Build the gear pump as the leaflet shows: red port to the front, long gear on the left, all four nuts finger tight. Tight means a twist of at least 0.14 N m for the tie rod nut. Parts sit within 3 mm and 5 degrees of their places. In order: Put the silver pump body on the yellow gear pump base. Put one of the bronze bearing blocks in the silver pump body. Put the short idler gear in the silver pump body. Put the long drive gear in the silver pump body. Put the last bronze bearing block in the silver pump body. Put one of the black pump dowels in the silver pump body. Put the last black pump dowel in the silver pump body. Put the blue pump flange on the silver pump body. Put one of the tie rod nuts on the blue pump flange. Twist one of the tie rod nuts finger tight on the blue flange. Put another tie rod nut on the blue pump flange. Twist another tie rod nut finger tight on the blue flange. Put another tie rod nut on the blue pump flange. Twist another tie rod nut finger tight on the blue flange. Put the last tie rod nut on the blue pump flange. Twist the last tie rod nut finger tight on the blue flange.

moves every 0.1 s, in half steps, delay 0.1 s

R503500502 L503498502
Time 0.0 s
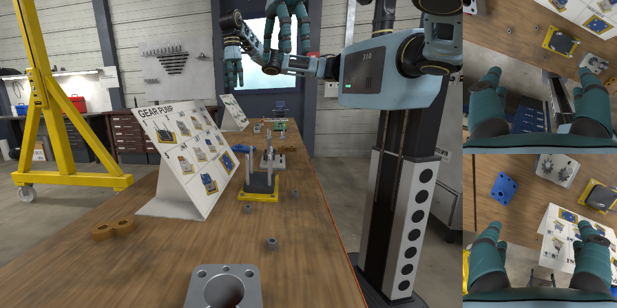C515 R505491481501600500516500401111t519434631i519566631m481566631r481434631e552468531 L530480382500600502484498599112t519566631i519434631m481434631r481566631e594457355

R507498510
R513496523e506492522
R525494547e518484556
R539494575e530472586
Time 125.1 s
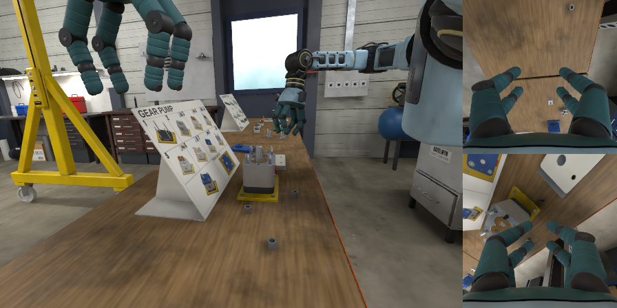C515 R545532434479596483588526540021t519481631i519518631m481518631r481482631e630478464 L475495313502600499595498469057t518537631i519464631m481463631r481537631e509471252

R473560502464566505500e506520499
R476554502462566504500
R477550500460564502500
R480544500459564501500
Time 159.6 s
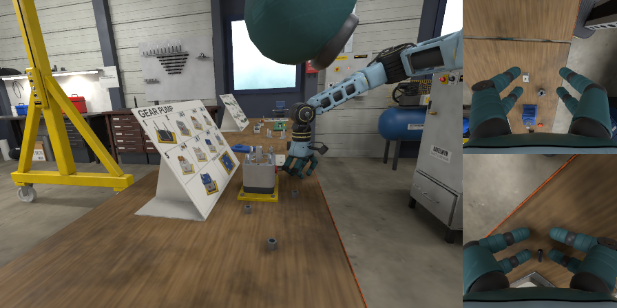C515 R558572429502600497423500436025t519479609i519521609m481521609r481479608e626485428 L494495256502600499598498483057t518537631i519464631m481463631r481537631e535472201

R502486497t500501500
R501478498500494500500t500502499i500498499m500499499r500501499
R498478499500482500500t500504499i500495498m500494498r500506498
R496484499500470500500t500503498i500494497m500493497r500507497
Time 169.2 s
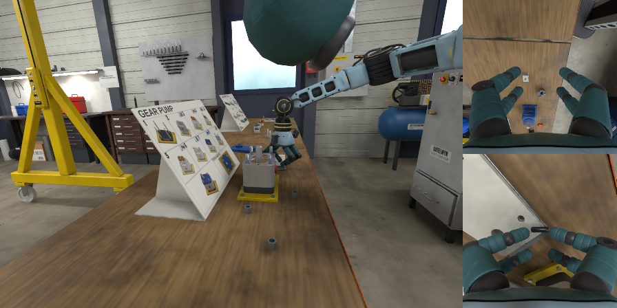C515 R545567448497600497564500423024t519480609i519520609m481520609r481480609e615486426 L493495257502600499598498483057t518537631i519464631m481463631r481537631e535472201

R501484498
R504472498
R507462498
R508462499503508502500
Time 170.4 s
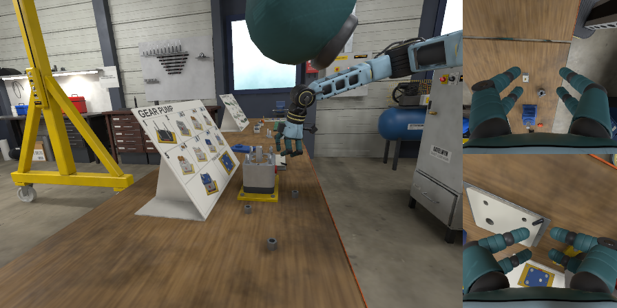C515 R548557447479596520509522403024t519480609i519521609m481520609r481480609e631482428 L494495257502600499598498483057t518537631i519464631m481463631r481537631e535471201

R515488494508572546500
R516486495505570549500
R518488493504568551500
R516488492502566554500
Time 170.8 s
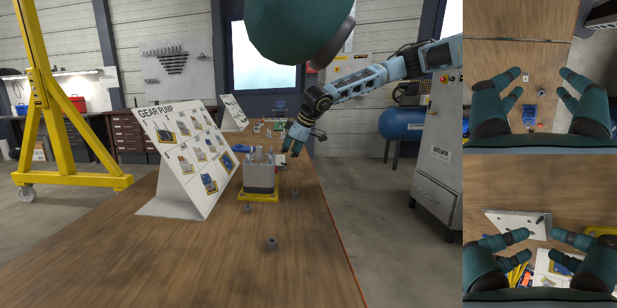C515 R550555446466587537462523410024t519480609i519521609m481520609r481480609e640483427 L493495257502600499598498483057t518537631i519464631m481463631r481537631e535471201

R513490493500562556500
R510492493498552549500
R506494495497534533500e514512495
R504496495497520520500e511524496 Le497502500
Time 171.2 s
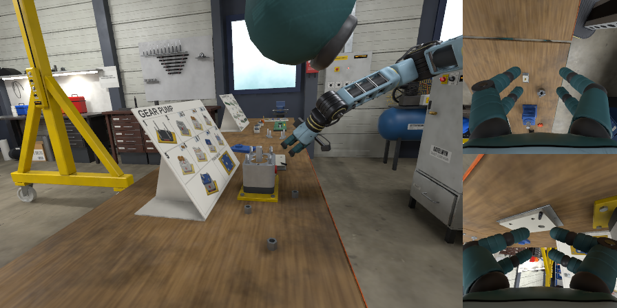C515 R552554445457575550430507429024t519480609i519521609m481520609r481480609e646484426 L494495257502600499598498483057t518537631i519464631m481463631r481537631e535471201

R502498497499512514500e513530493
R506498499500510510500e514536491
R506498502
hold
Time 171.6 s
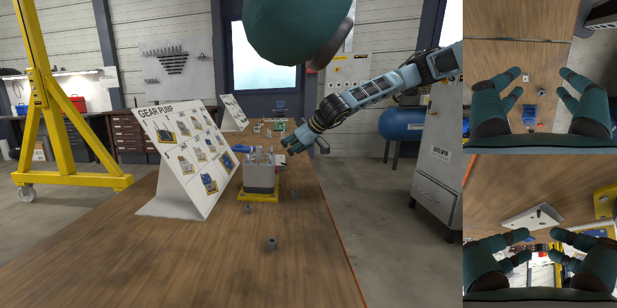C515 R552553445455572553424500435024t519480609i519521609m481520609r481480609e648489425 L493495257502600499598498483057t518537631i519464631m481463631r481537631e535472201

hold
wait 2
Rt500499501i500501501m500501501r500499501
Rt500492511i500508511m500509511r500491511
Rt500477520i500524520m500525520r500475520
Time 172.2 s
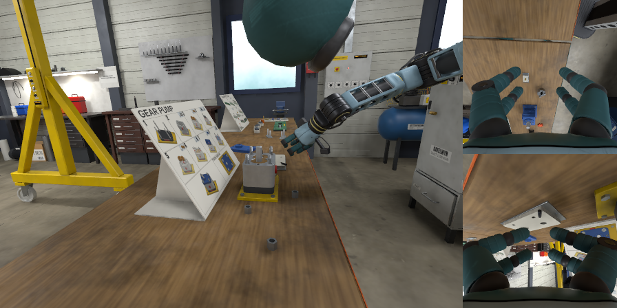C515 R552553445455572553424500436025t519480609i519521609m481520609r481480609e649490425 L493495257502600499598498483057t518537631i519464631m481463631r481537631e535472201

Rt500463521i500534521m500534521r500465521
Rt500463512i500537513m500537513r500463513
Ri500524505m500524505r500476505
Rt500489499i500515500m500516500r500485500
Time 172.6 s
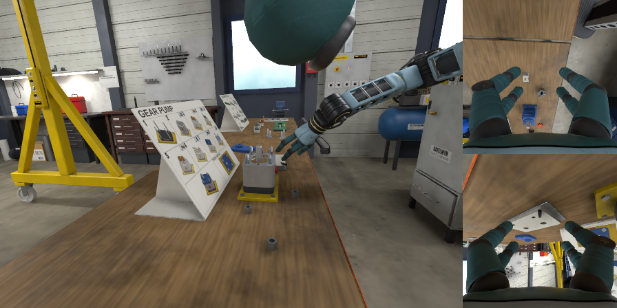C515 R552553445455572553424500435089t519445632i519551631m481550631r481449631e649490425 L493495257502600499598498482057t518537631i519464631m481463631r481537631e535472201

hold
hold
R500506503t500510500i500490500m500489500r500510500
R497512508t500512500i500488500r500512500
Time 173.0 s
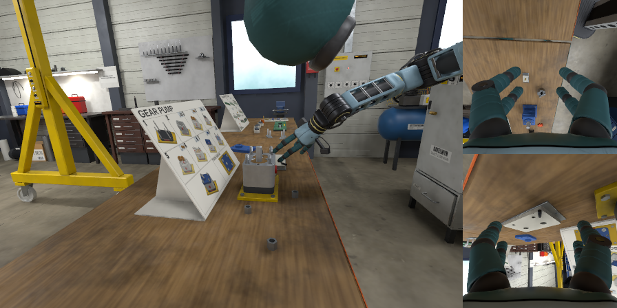C515 R552553445455572553424500435111t519434631i519565631m481566631r481435631e649490425 L493495257502600499598498483057t518537631i519464631m481463631r481537631e535472201

R494518511t500512500i500488500m500488500r500512500
R492520511t500511500i500489500m500490500r500510500
R493520510t500512500i500489500m500489500r500511500
R495518506t500512500i500489500m500489500r500511500
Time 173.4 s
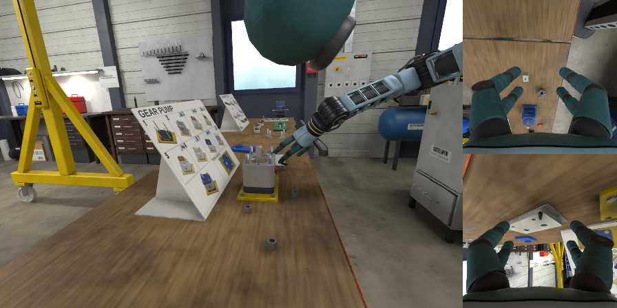C515 R551556447455572553424500435088t519448631i519552631m481553631r481447631e647492425 L493495257502600499598498483057t518537631i519464631m481463631r481537631e535472201

R499512504t500511500i500489500m500489500r500511500
Rt500512500i500489500m500489500r500511500
Rt500512500i500489500m500489500r500511500
Rt500512500i500489500m500489500r500511500
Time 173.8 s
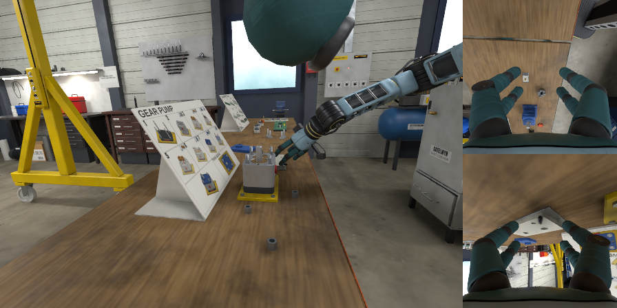C515 R550558448455572553424500436062t519462631i519540631m481541632r481459632e646493425 L493495257502600499598498482057t518537631i519464631m481463631r481537631e535472201

Rt500512500i500488500m500489500r500512500
Rt500512500i500488500m500488500r500512500
Rt500506500i500487500m500487500r500513500
Rt500505499i500494499m500494499r500506499
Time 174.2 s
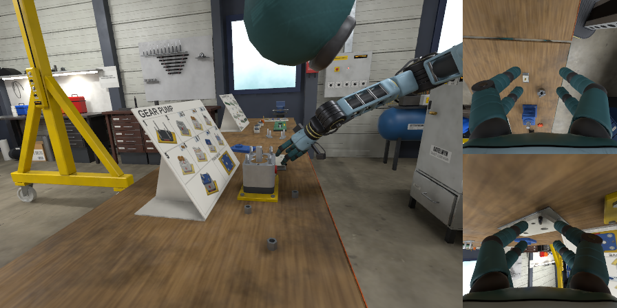C515 R550558448455572553424500435034t519477631i519527632m481529632r481472632e646493425 L493495257502600499598498483057t518537631i519464631m481463631r481537631e535472201

Rt500502500i500494500m500494500r500506500
Rt500504499i500495498m500495498r500505498
R500500500t500501500i500498500m500496500r500503500
R499504502t500505498i500492497m500491497r500509497
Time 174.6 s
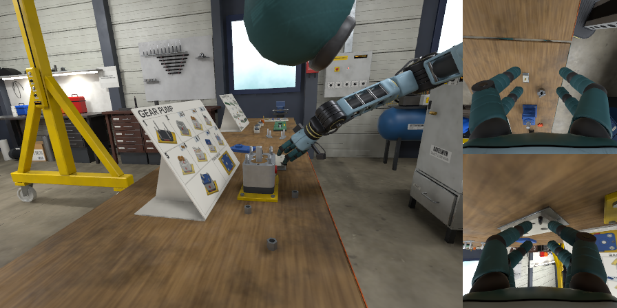C515 R550558448455572553424500435021t519482631i519519631m481520631r481480631e646493425 L493495257502600499598498483057t518537631i519464631m481463631r481537631e535472201

R496508502t500499500i500500501m500499500r500500501
R495510504
R495510504i500503501r500497501
R495510504t500499501m500502501
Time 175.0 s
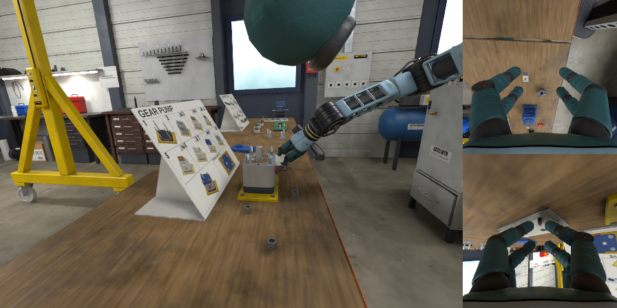C515 R550560448455572553424500435017t519483630i519516631m481516630r481484631e645494425 L493495257502600499598498483057t518537631i519464631m481463631r481537631e535472201

R495510504r500499500
R498510503
R498508503
hold
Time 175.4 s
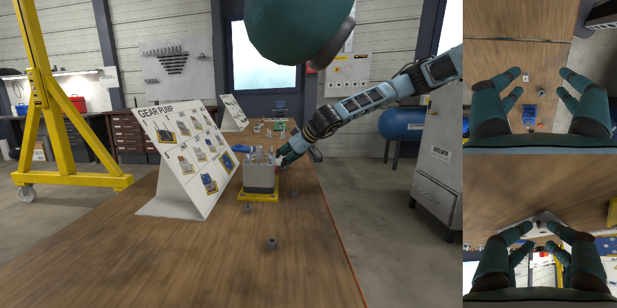C515 R548562449455572553424500435020t519482631i519518631m481518631r481482631e644495425 L493495257502600499598498482057t518537631i519464631m481463631r481537631e535472201

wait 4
R501500498
hold
hold
R501500498
hold
hold
Rt500505500i500496500m500495500r500505500
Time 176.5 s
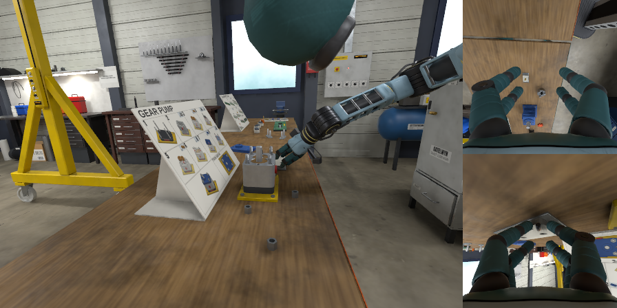C515 R548563449455572553424500436020t519482631i519518631m481518631r481482631e644496425 L493495257502600499598498483057t518537631i519464631m481463631r481537631e535472201

hold
Rt500506500i500496500m500495500r500505500
Rt500506500i500496500m500495500r500505500
Rt500506500i500496500m500495500r500505500
Rt500506500i500496500m500495500r500505500
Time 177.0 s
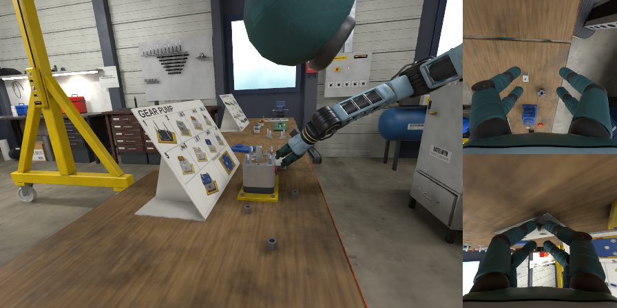C515 R548563449455572553424500435009t519488631i519514631m481513631r481487631e644496425 L493495257502600499598498483057t518537631i519464631m481463631r481537631e535472201

Ri500495500m500495500r500505500
Rt500501499i500501500m500495500r500505500
Rt500504498i500498499m500499499r500501499
Rt500507497i500493497m500495497r500505497
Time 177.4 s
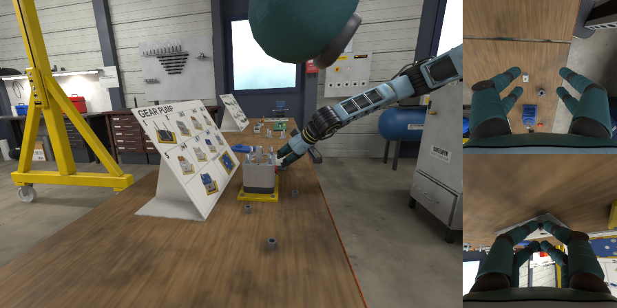C515 R548562449455572553424500436005t519490632i519512632m481507631r481493631e644496425 L494495257502600499598498482057t518537631i519464631m481463631r481537631e535472201

Rt500510496i500488495m500491495r500510495
Rt500510496i500488495m500490495r500510495
hold
hold
hold
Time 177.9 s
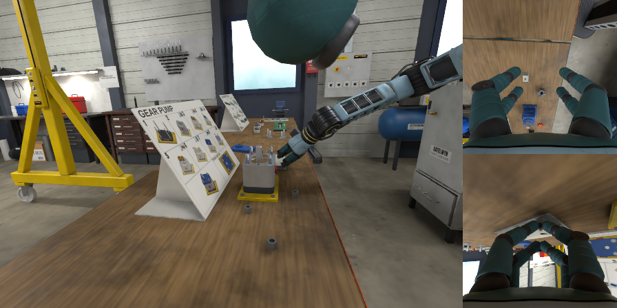C515 R548562449455572553424500436003t519491631i519511631m481506630r481494630e644496425 L494495257502600499598498482057t518537631i519464631m481463631r481537631e535472201

hold
R501494498t500513494i500484492m500486493r500513493
R501490498i500483492m500485493r500514493
R501486498m500485492
R503486500i500482491r500514492
R504484498
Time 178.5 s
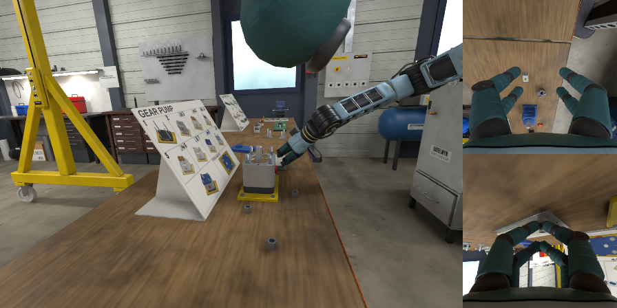C515 R548561449455572553424500435002t519492631i519511631m481505630r481495630e644496425 L493495257502600499598498483057t518537631i519464631m481463631r481537631e535472201

R506484499
hold
hold
hold
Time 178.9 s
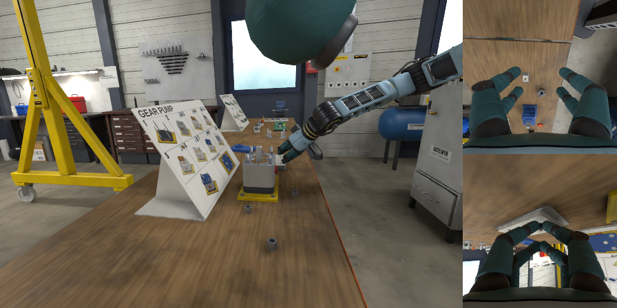C515 R549559449455572553424500436002t519492631i519511631m481505630r481495630e645494425 L494495257502600499598498483057t518537631i519464631m481463631r481537631e535472201

hold
R501482498
R504462498
R502430497
R502408497502500501500
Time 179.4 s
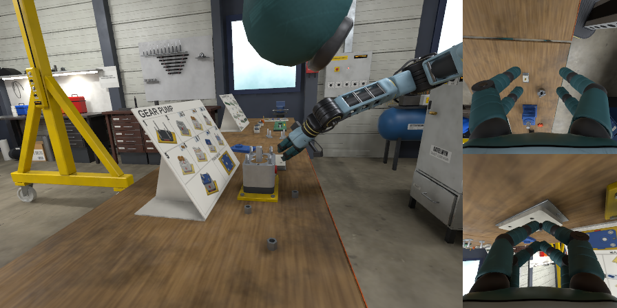C515 R549555449455572553424500435002t519492631i519511631m481505630r481495630e645493425 L493495257502600499598498482057t518537631i519464631m481463631r481537631e535472201

R498402493504496501500
R497412488510488497500
R492428481518474493500
R490438477526462489500
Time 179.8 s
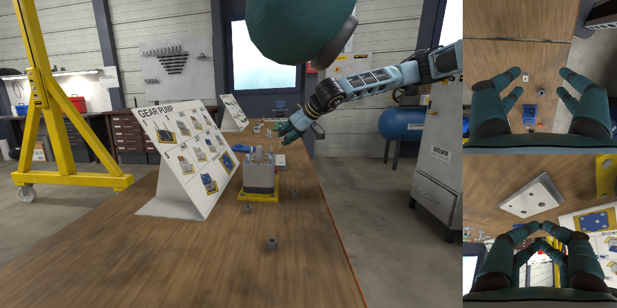C515 R548540448453570554426502433002t519492631i519511631m481505630r481495630e648489425 L494495257502600499598498483057t518537631i519464631m481463631r481537631e535472201

R487448475530454487500
R485450471534450485500
R483452467533450483500
R482452464533450480500
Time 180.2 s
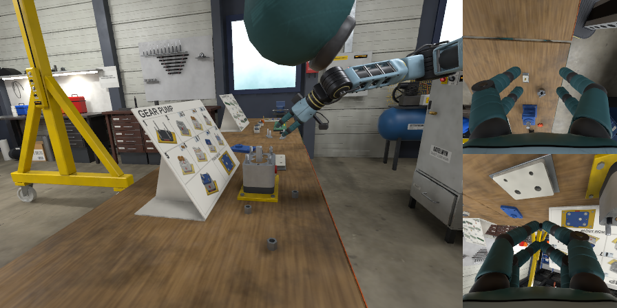C515 R545531444445565552447521418002t519492631i519511631m481505630r481495630e651486425 L494495257502600499598498483057t518537631i519464631m481463631r481537631e535472201

R481458463533450477500
R480464460532450474500
R480472457529452472500
R478478456529454469500
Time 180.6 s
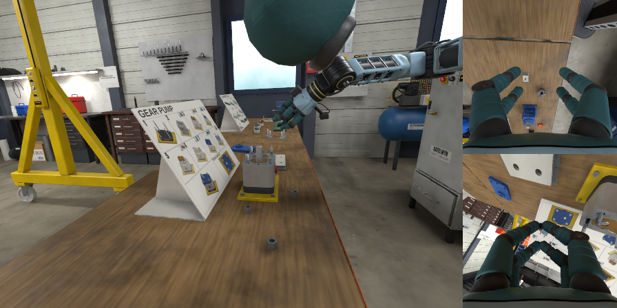C515 R542524437439564547477542412002t519492631i519511631m481505630r481495630e651485425 L493495257502600499598498483057t518537631i519464631m481463631r481537631e535472201

R475486453530456467500
R475492451529456465500
R474498448529458462500
R474502445528460461500
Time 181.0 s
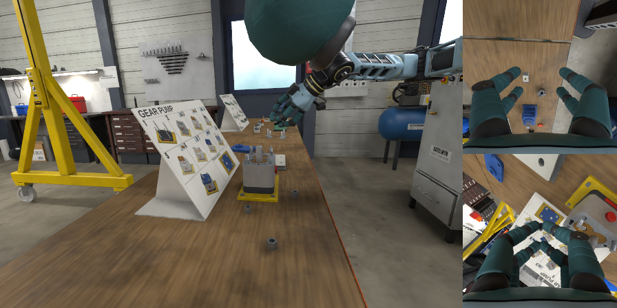C515 R538522430440568543509558419002t519492631i519511631m481505630r481495630e645488426 L493495257502600499598498483057t518537631i519464631m481463631r481537631e535472201

R470504444527462458500
R467508445527464458500
R467508445527466455500e398516495
R468508443526468452500
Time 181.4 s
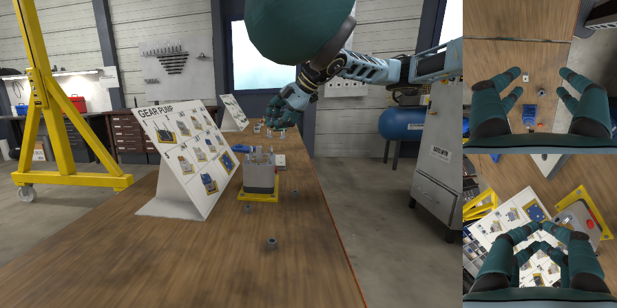C515 R532523421449575542540564435002t519492631i519511631m481505630r481495630e632492427 L493495257502600499598498483057t518537631i519464631m481463631r481537631e535472201

R469506441528472451500
R472508441526474449500
R474508445526476449500
R477510447526478447500e391484462
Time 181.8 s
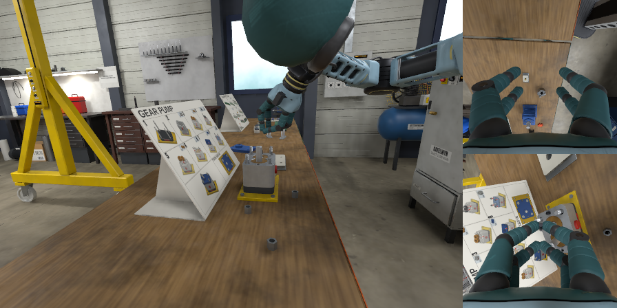C515 R527524411464581546568557453002t519492631i519511631m481505630r481495630e614494424 L493495257502600499598498483057t518537631i519464631m481463631r481537631e535472201

R476512446526480447500e393468456
R474514445524482445500e392452448
R471516443524486445500e390446434
R470518444525488444500e391446419
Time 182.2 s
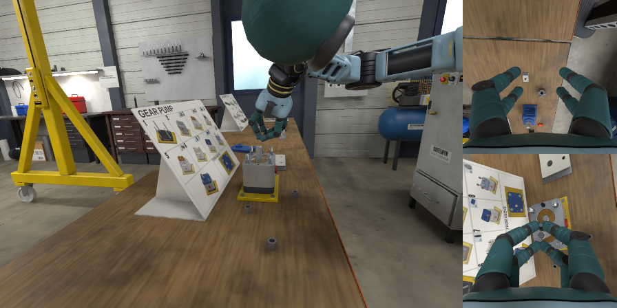C515 R522527402485582555588537469002t519492631i519511631m481505630r481495630e596490417 L493495256502600499598498483057t518537631i519464631m481463631r481537631e535471201

R472520448525490444500e396448408
R476522456524492445500e408458402
R483528467518496456500e428472410 Le499502502
R487534477513498467500e449488426
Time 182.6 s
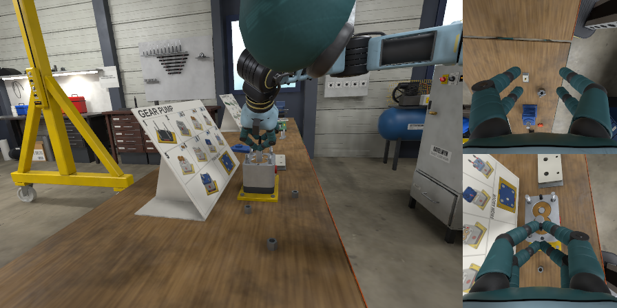C515 R517530394508574567597509478002t519492631i519511631m481505630r481495630e578481403 L493495256502600499598498483057t518537631i519464631m481463631r481537631e535471201

R494544488e467496447 Le499498502
R496546495503500492500e481500465
R501542498e489500479 Le499500502
R503532500e494502488
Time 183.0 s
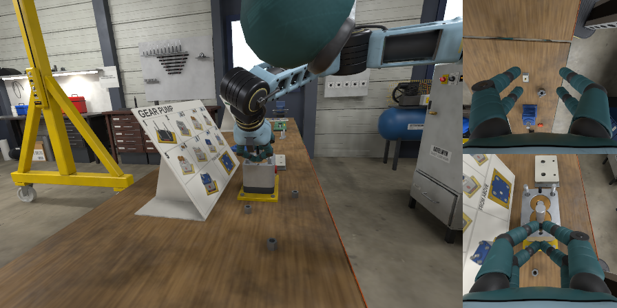C515 R515537392516570570598499478002t519492631i519511631m481505630r481495630e571479392 L493495256502600499598498482057t518537631i519464631m481463631r481537631e535471201

R503520500e494502491
Re500500497
hold
hold
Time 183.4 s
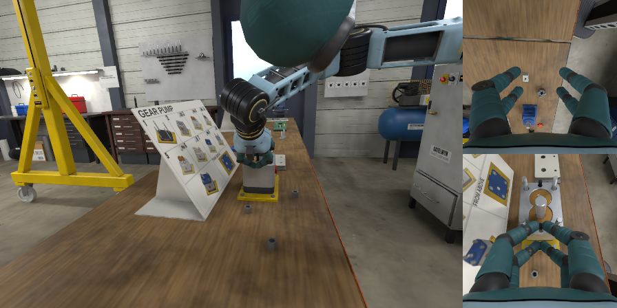C515 R515541391516570570598499478002t519492631i519511631m481505630r481495630e570480391 L493495256502600499598498482057t518537631i519464631m481463631r481537631e535471201

Rt500511495i500481490
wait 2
R503502502
R505504504e498494496 Le499500502
R506508505e498492496
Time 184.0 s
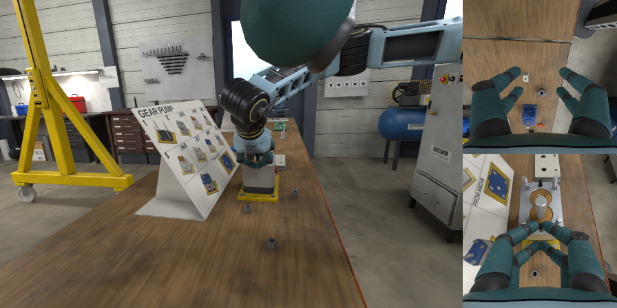C515 R515541391516570570598500478002t519492631i519510630m481505630r481495630e570479391 L493495256502600499598498483057t518537631i519464631m481463631r481537631e535471201

R505508504e498490493 Le496506502
R503508502e498494493
R502506501
R502502501
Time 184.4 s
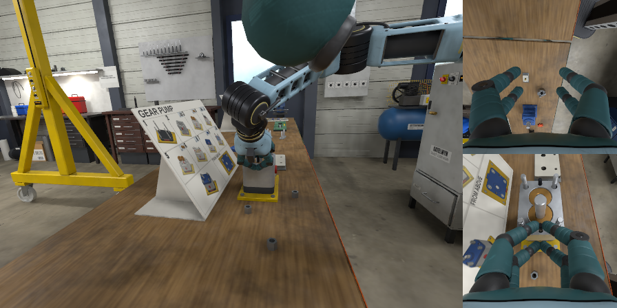C515 R516543392516570570598500478002t519492631i519510630m481505630r481495630e570478390 L493495256502600499598498482057t518537631i519464631m481463631r481537631e535471201

hold
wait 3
R503500502
R504502501
R504504501
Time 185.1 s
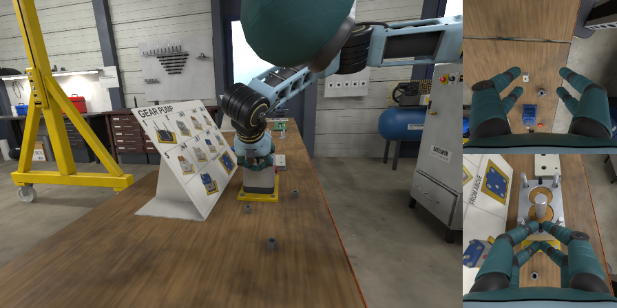C515 R516543392516570570598500478002t519492631i519510630m481505630r481495630e570478390 L493495256502600499598498482057t518537631i519464631m481463631r481537631e535472201

R506506499
R504506501
R504506501
R504506501
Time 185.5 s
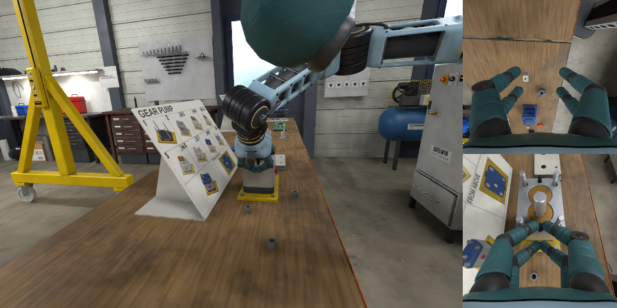C515 R516544392516570570598500478002t519492631i519510630m481505630r481495630e570478390 L493495256502600499598498483057t518537631i519464631m481463631r481537631e535472201

R504506501
R504508501
hold
R503506500
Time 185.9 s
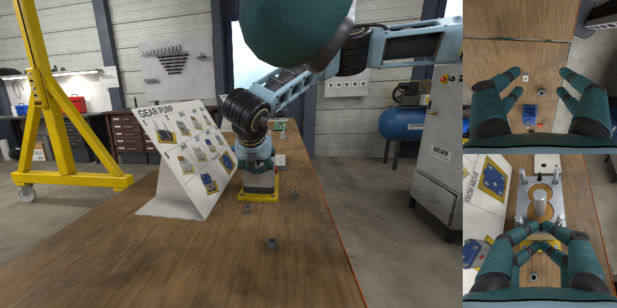C515 R516545392516570570598500478002t519492631i519510630m481505630r481495630e570479390 L493495256502600499598498483057t518537631i519464631m481463631r481537631e535472201

hold
hold
hold
hold
Rt500506498i500490496m500493497r500507497
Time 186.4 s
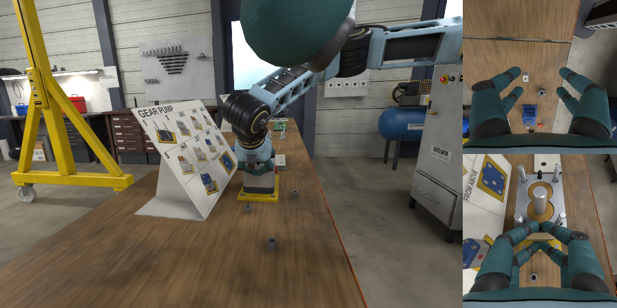C515 R516546392516570570598500478002t519492631i519510630m481505630r481495630e569480390 L493495256502600499598498482057t518537631i519464631m481463631r481537631e535472201

R503500502t500501500i500501500m500501500r500501500
Rt500498500i500502500m500502500r500498500
Rt500496500i500504500m500504500r500496500
Rt500492500i500505500m500506500r500493500
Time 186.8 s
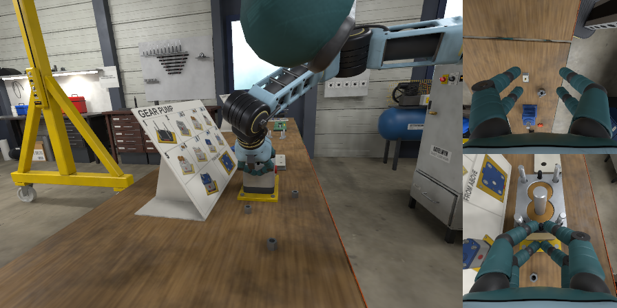C515 R516546392516570570598500478006t519491632i519513631m481508630r481493630e569480390 L493495256502600499598498483057t518537631i519464631m481463631r481537631e535472201

Rt500492500i500506500m500506501r500493501
Rt500493499i500502500m500506501
Ri500499500
Rt500500499r500498500
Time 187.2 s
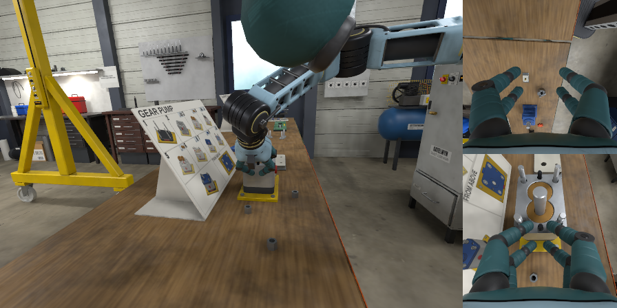C515 R516546392516570570598500478019t519482631i519517631m481514631r481486631e569480390 L493495256502600499598498483057t518537631i519464631m481463631r481537631e535472201

Rt500502500
R503494500
R503486500r500499500
R503470500
R503450502
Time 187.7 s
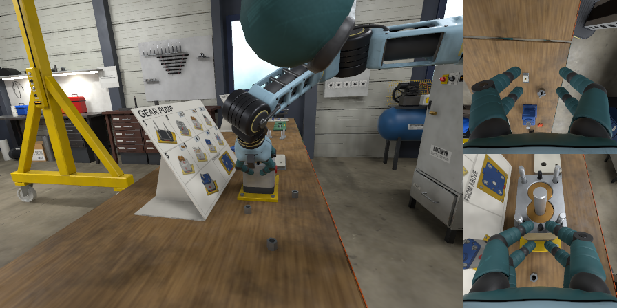C515 R516546392516570570598500478015t519484631i519515631m481515631r481485631e569479390 L493495256502600499598498482057t518537631i519464631m481463631r481537631e535472201

R504438505488500503500
R504432508467500507500
R504436511443500512500
R505438514425500516500
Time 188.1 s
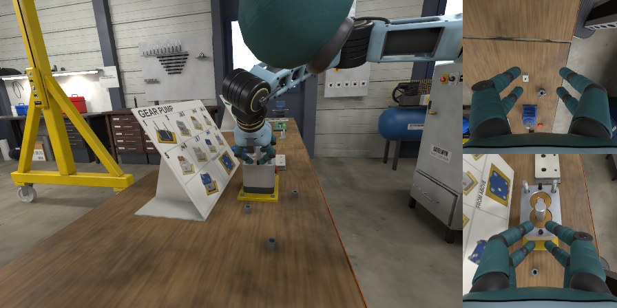C515 R516537392515574565598500478015t519484631i519515631m481515631r481485631e572474394 L493495256502600499598498482057t518537631i519464631m481463631r481537631e535472201

R505442516418500518500
R508446516418500518500
R507454513429500517500
R507464510445500513500
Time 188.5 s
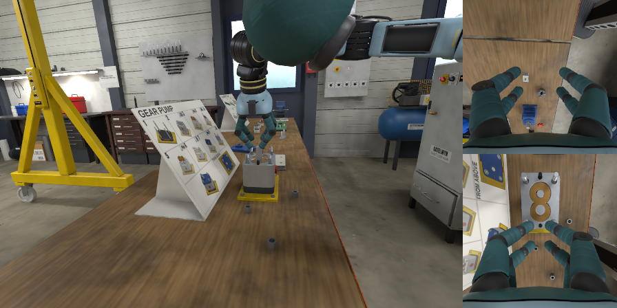C515 R516528394507596527598499479015t519484631i519515631m481515631r481485631e584471408 L493495257502600499598498482057t518537631i519464631m481463631r481537631e535472201

R505476506464500508500
R505488504
R504494501492500501500
hold
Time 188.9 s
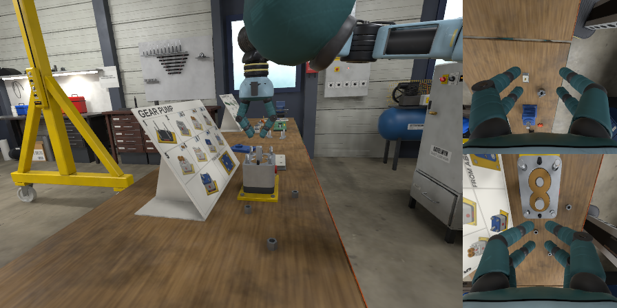C515 R517523395501600502598500479015t519484631i519515631m481515631r481485631e591472414 L493495256502600499598498483057t518537631i519464631m481463631r481537631e535472201

hold
hold
R502484501
R502466501
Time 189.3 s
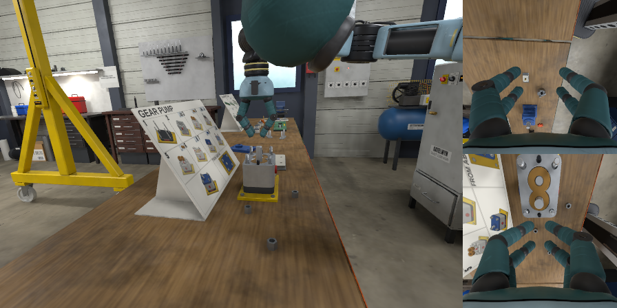C515 R517523395501600501598499479015t519484631i519515631m481515631r481485631e591472414 L493495256502600499598498482057t518537631i519464631m481463631r481537631e535472201

R502442501
R503428500
R503434500
R503448500
